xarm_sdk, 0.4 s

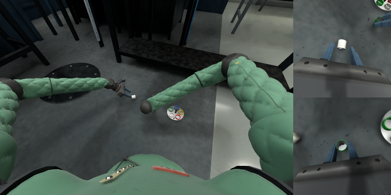R 634 -38 41, 53 -18 -83, -30 -95 1, 31. L 757 144 62, 9 -68 -73, -99 -14 0, 47. Base. Head 0 52. Camera 129 1 827, 61 0 -79, 0 -100 0
right.set_servo_cartesian([634.5, -37.9, 41.0, 179.1, -34.3, -17.0])
right.set_gripper_position(241)
left.set_servo_cartesian([757.1, 144.4, 62.2, 180.0, -43.3, -82.0])
left.set_gripper_position(362)
base.move(0.0, 0.0, 0.0)
head.move(-0.1, 52.1)

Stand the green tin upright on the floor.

right.set_servo_cartesian([631.3, -24.5, 38.2, 179.5, -46.0, -24.0])
right.set_gripper_position(202)
left.set_servo_cartesian([757.1, 144.5, 62.2, 180.0, -43.3, -82.0])
head.move(-0.2, 52.1)
